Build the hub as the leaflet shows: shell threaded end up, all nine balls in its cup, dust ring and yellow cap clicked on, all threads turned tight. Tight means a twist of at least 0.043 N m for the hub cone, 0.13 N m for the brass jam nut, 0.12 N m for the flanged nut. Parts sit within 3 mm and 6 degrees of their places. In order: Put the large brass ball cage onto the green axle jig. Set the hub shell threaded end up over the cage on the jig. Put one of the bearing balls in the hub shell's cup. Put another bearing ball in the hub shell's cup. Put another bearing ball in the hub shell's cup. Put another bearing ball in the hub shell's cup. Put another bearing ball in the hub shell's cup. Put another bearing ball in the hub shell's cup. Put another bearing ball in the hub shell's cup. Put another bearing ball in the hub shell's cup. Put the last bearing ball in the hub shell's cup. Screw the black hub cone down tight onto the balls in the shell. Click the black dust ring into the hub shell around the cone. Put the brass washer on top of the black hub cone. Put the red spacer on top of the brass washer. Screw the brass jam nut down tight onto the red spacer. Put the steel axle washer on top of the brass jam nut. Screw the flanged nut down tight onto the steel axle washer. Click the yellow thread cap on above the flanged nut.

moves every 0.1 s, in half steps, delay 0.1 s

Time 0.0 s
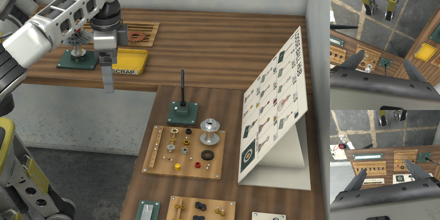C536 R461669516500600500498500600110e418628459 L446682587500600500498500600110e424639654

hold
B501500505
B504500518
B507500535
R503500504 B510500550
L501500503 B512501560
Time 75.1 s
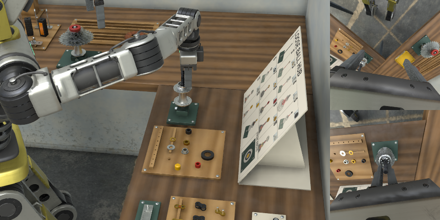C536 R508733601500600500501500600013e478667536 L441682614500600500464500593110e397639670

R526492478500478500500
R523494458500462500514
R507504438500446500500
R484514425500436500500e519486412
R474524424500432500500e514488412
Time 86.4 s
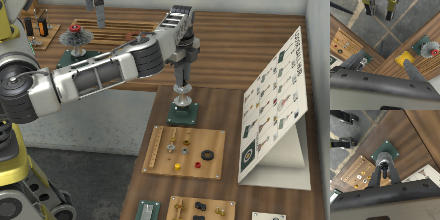C536 R503732602500600500546500589024e479668534 L441682614500600500464500593110e397639670

R500500500500388500500
R500500500499390502500
R500500500500400500500
R499502502500422500487
R500502500500486500500
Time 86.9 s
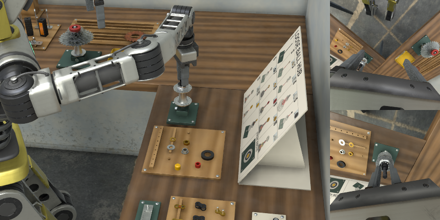C536 R503732602500600500462500592024e479670534 L441682614500600500464500593110e397639670

R500500500500552500500
R500500500500592500500
R500500500500606500500e498488503
R500500500500610500495
R500500500500612500500
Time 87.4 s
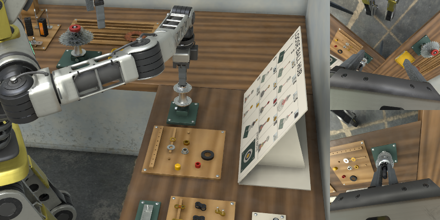C536 R503732602500600500522500598015e479669534 L441682614500600500464500593110e397639670

R500500500500612500500
R500500500500610500500
R500500500500610500500
R500500500500612500500
R500500500500612500500e497486505
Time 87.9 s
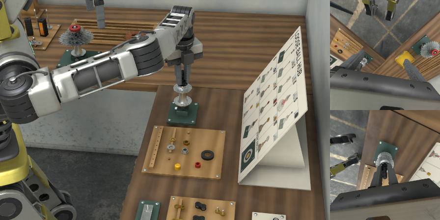C536 R503732602500600500598500520015e478667535 L441682614500600500464500593110e397639670

R500500500500610500500
R502500501500610500500
R502500501500612500500
R502500501500612500500
R502500501500612500500
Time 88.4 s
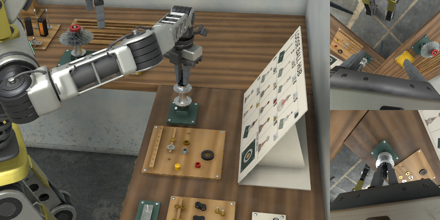C536 R503732602500600500567500426015e478664536 L441682614500600500464500593110e397639670

R502500501500612500500
R502500501500610500500e493484508
R502500501500610500500
R502500501500612500500
R502500501500612500500
